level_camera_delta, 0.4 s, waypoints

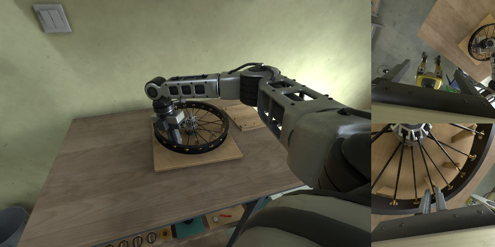R -36 433 426, 25 95 -18, 84 -31 -44, 12. L -265 -1 163, 0 100 0, 77 0 64, 110. Base. Head -39 39. Camera 509, 0 63 78, 100 0 0

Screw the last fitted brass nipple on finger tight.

R500500500493503483491 L500500500 B500500500 E501500
